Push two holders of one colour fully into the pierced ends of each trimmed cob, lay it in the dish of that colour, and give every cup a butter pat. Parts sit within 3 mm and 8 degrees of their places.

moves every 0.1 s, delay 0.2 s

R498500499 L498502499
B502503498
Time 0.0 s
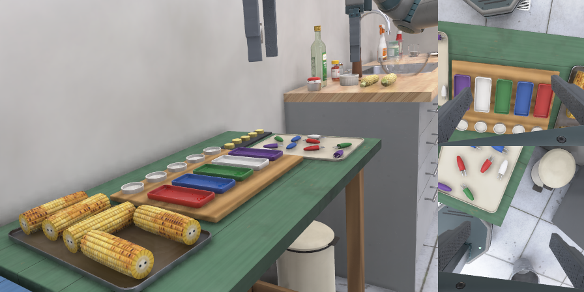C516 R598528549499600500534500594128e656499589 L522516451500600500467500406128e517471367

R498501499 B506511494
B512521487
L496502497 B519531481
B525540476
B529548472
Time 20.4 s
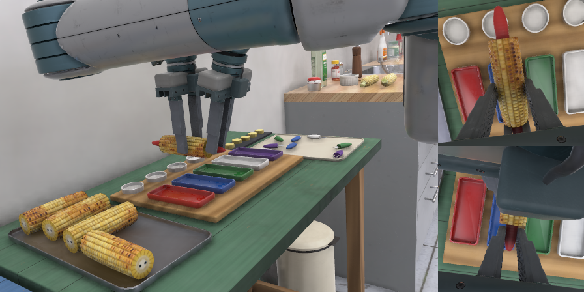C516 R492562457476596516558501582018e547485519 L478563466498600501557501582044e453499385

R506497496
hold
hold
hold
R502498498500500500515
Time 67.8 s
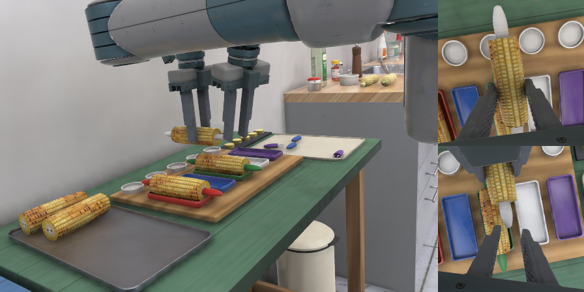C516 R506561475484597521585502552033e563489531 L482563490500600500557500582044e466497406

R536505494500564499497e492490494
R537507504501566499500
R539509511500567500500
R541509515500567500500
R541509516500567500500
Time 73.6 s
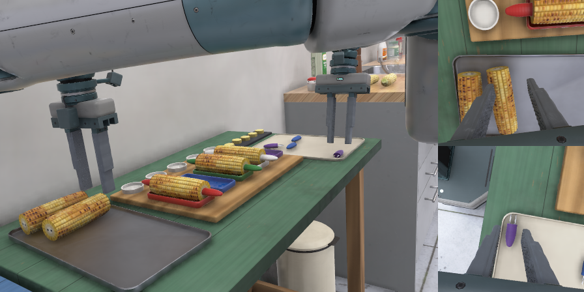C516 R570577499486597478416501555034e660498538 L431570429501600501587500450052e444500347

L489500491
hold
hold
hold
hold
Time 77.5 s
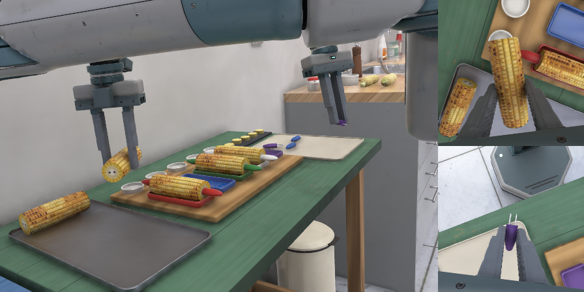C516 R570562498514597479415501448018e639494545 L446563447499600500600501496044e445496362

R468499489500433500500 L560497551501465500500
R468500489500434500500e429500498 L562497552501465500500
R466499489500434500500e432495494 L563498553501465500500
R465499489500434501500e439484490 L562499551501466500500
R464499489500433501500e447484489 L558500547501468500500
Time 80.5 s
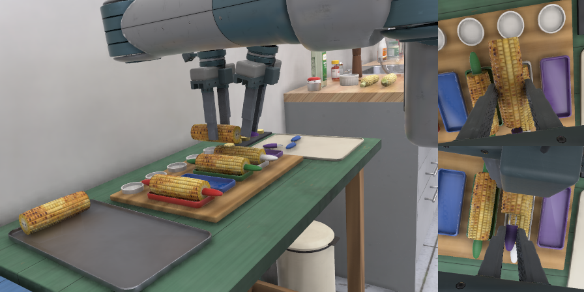C516 R512561482478597514558502581018e577490539 L494564493499600500557501582044e470497411

R493500505502499501500
R488498508502500502500
R486498510502500503500
R488499508502500504500
R491499506
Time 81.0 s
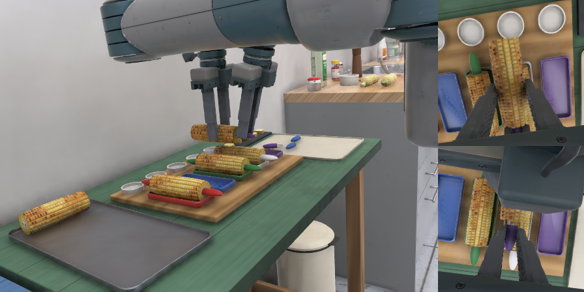C516 R509561484477596515558501582018e577491538 L494564493498600500557501582044e470497411

R495499503
R501497499500501500500
R506497495499501498500
R506497495499500497500
hold
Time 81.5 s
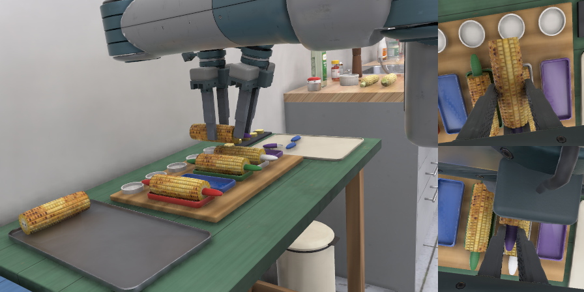C516 R508561484476596515557502582018e577491539 L494564493498600500557501583044e470496411

hold
R501499497500500500500 L499498499
hold
hold
R501499497499500500515
hold
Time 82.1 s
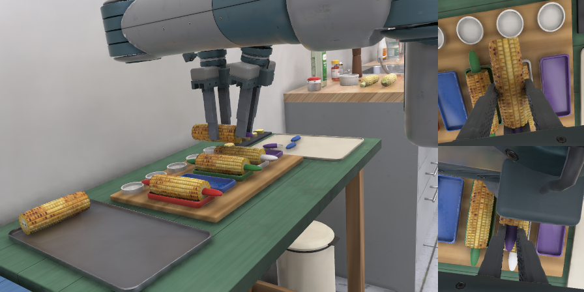C516 R509561484478596515558501582018e576490538 L495564493500600499557501582044e470497411

R501499499500500500500
R501499499
R501498498
R505497495
R511495493500502500500
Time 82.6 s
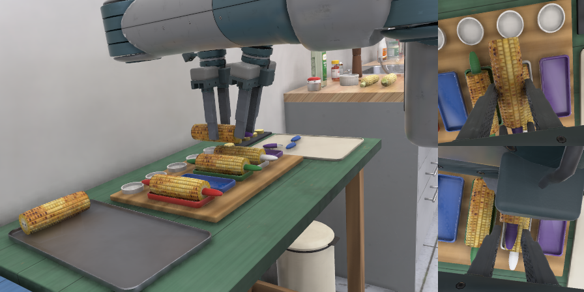C516 R509561484478596514558501582033e577491539 L495564493499600500557501582044e470497411

R521491495500510500500
R530487501500521500500
R540488516500538500500e519490506
R547493532500551500504 L500498499500501500500
R553499545500561499500 L499499500500508500500
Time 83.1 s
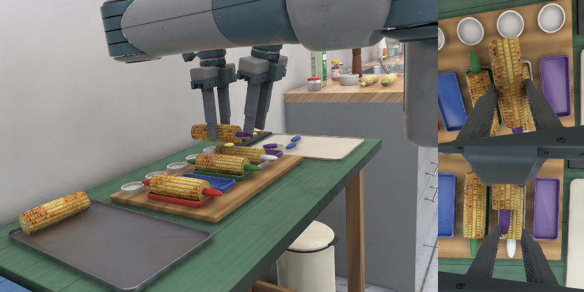C516 R516559483479596516566501575033e578489539 L495564493499600500557501582044e470497411

R556504551500565499497 L497499501500518500500
R554509555500567499500 L495499502500535500500
R550514557500567499500e555510509 L493499503500550500500
R539519559500566499500 L492498504500560500500
R527522560501565499500 L492498504501565500500
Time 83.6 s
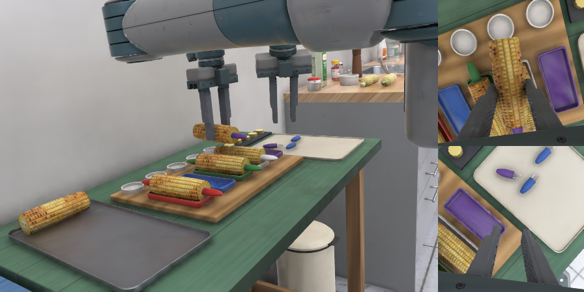C516 R539559505502597525599502487034e596490544 L493564494500600499577501564044e470497412

R509525557501564499500 L493498503501566500500
R493527552501563499500 L494499502501567500500
R475526538501561500500e479513499 L497499500500568500500
R463523524501558500500 L499499499500569500500
R462516509502547501500 L500498499500568500500
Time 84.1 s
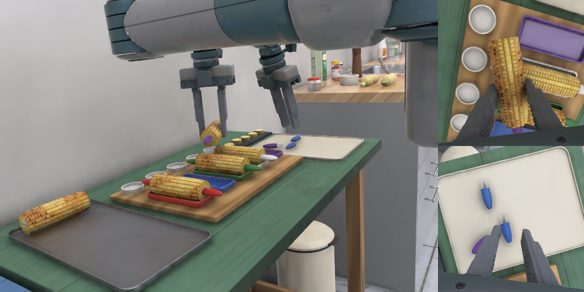C516 R544570529524597511544499410034e610496547 L490564495500600500596501471044e471496412

R469510500502533501500 L500497499501566500500
R482504496502518501500 L501497499500554500500
R492501496 L502498498500539500500
L501499498500522500500
R499499499
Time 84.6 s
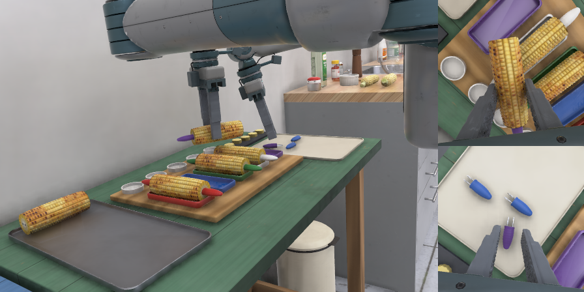C516 R532576532527596497488501401034e598500545 L490564496500600501532501405044e470496412

L500499499500503500500
R499499499500500500500 L500498498500501500500
hold
hold
hold
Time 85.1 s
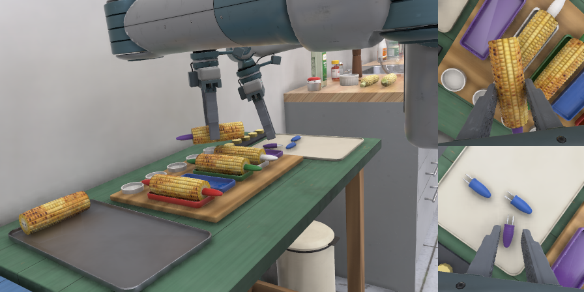C516 R531577532526597498487501401034e598500545 L490564496500600500519500402044e471496412

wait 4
R500506499
R500514501500501500490
R500519501
R500517500
R500512499
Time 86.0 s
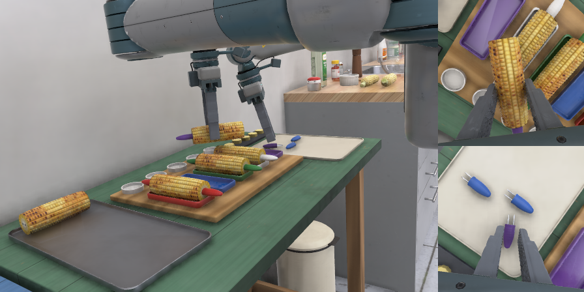C516 R531580533526596497487501401024e597501545 L490564495500600501519500402044e471496412

R500506499
R500502499
R500500499500500500476
hold
hold
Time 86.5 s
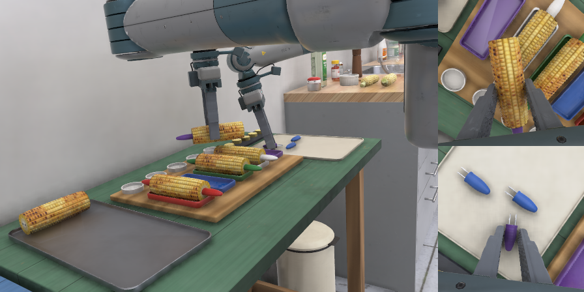C516 R531584533526596497486501401024e597504545 L490564495500600500519500402044e471496412

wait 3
R499495499 L500498498500506500500
R500489499500498500500 L499498498500514500500
R507478498500490500500 L498498499500526500500
R516470494501480500500 L498498500501537500500
R525469486500465500500 L498498500501544500500
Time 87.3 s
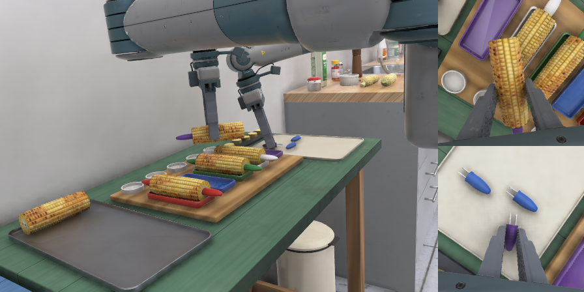C516 R530583533526596497487501401018e597503545 L490564495500600500512500401044e471496412

R530473476500453500500 L498498500500545500500
R525478465500444499500e515487502 L498498499500536500500
R515482458500441499500e504488501 L499499500500526500500
R503485453500441498500e491490500 L500499499500514500500
R493487449499441498500e479494498
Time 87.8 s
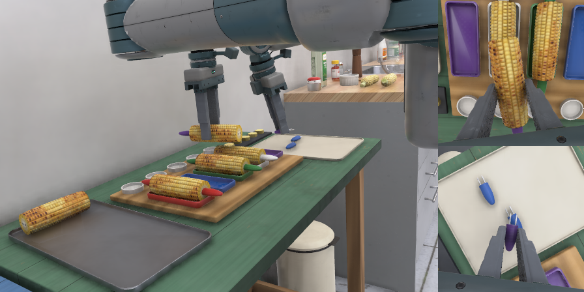C516 R541572527523597512539502408018e605497546 L489564496501600500455501411044e471496412

R484488447499441499500e471494496
R477488445499440499500e465492495
R470489445500440500500e459492492
R466488445500441500500e458492491
R463490446500441500500e458493489
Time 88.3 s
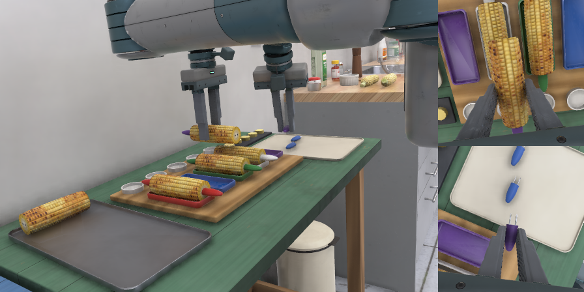C516 R540567509508596525594501466018e597493545 L488564496501600500444500417044e471496413

R463491449499442500500e466493490
R466494457499446500500
R470495467500453500500
R475496482500467500500
R480497494500480500500
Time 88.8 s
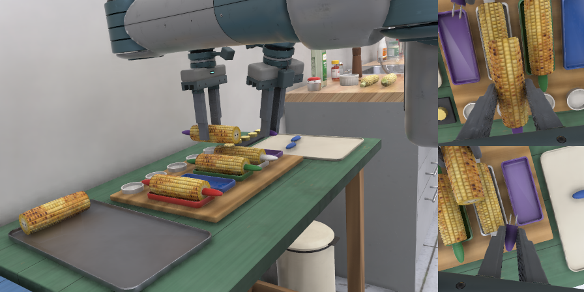C516 R524563484484596521581500559018e580489540 L489564496501600500444500417044e471496413

R486498501500491500500
R491499503500496501500
R495498502
hold
hold
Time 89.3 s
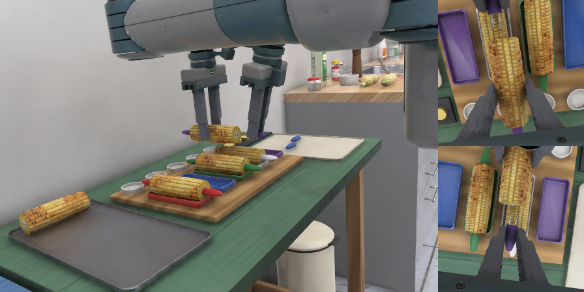C516 R515562481478596515558500582018e577489539 L489564496501600500444500417044e471496413

hold
R495497499
R491496499
R490497500
R492499501
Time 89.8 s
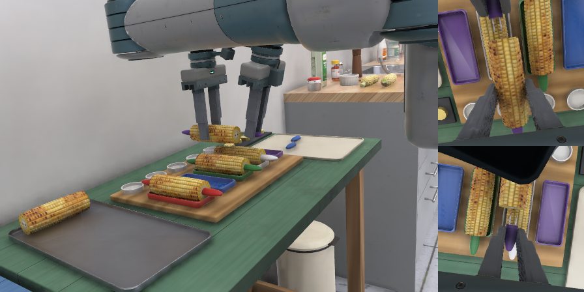C516 R514561481478596515557501582018e577489539 L489564496501600500444500417044e471496413

R495502502
R497504501
R497504501 L502498498500501500500
R496504502
R491501506501500502500
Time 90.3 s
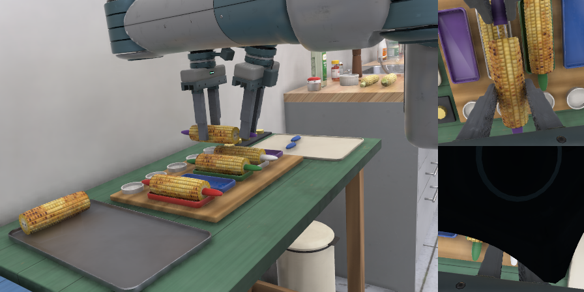C516 R511562482478596515557501582018e576489538 L488564496500600501444500417044e471496413

R488498509502500503500
R486498510503500503500
R487499509503500503500
R490499507
R495499504
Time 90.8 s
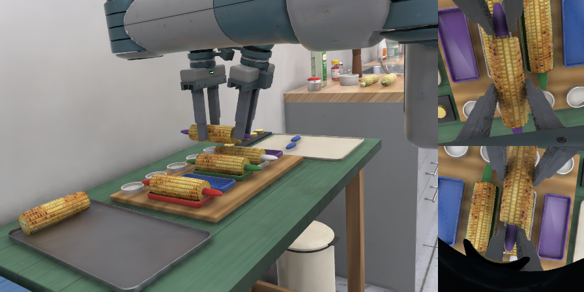C516 R507562484476596516557501582018e576490538 L488564497499600501444500417044e471496412

R501497499500501500500
R506496495499501498500
R506496495
R504497496
hold
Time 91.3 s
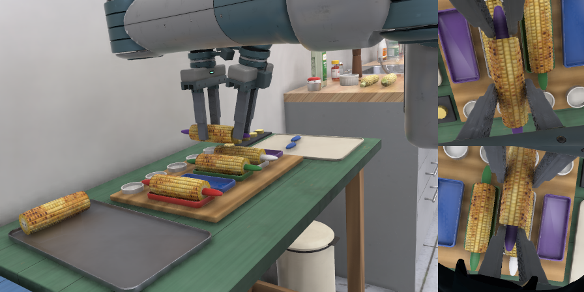C516 R508562484477596515558501582018e576490538 L488564496500600501443500418044e471496413

R501498498500500500500
hold
R501499498500500500515
hold
hold
hold
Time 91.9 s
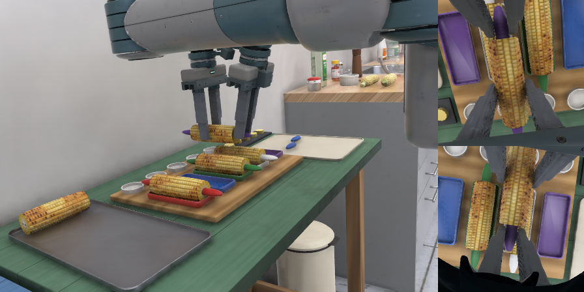C516 R508562484478596515558501582033e576490538 L489564496501600500443500418044e471496413

R501499498
R506498494500503500500
R514498489500508500500e497497499
R524498482500515500500
R533498478500522500500
R537498477500527500500
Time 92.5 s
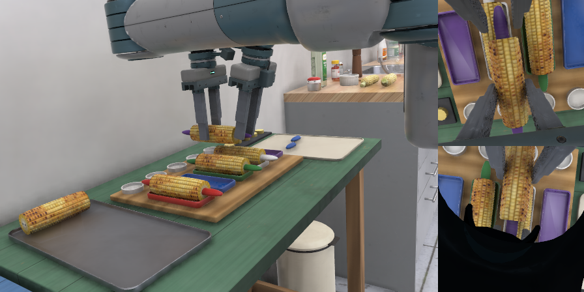C516 R510562483478596515559501581033e575490538 L489564496500600500443500418044e471496413

R537499483500530499500
R534501503500531499500 L500498499
R531504526500531499500
R531506550500531500500e551505518
R532507564500531500500e567505521
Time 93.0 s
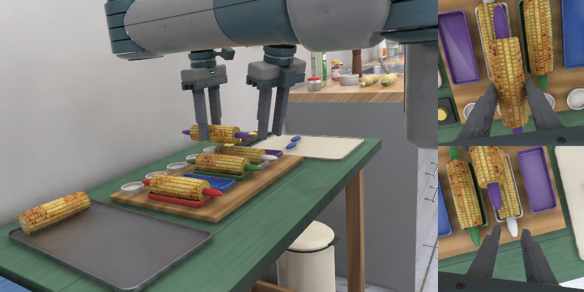C516 R524561476485596522584501555033e571489536 L489564496500600500443500418044e471496413

R533507571500531500500e573505518
R533507572500531500500e573508514 L502499498
R532507572500531500500e567508508 L506498500
R531509572501531500500e561508505 L515498504
R532510572501531500500e555507501 L530499510
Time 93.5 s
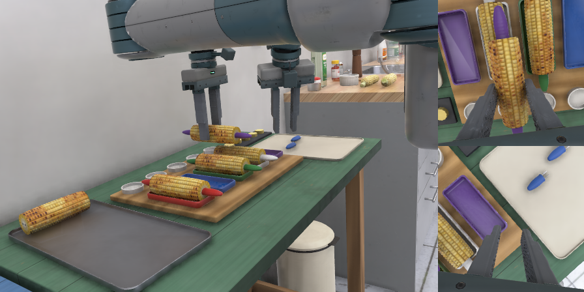C516 R538565503498597526600501505033e598492545 L489564496500600500443500418044e471496413

R532508572501530500500e548504499 L543499516
R533508570501530500500 L552508518
R530506566501528500500 L552516518
R524504552501522500500 L542520514
R516502536501515500500 L529518510501499499500
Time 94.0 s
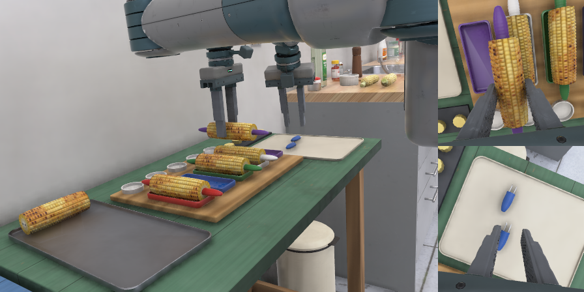C516 R550569536510597523592501460033e623494547 L502565502500600500443500418044e478496420

R508500518501508500500 L515514504
L506511500
L501507498
L500504498
hold
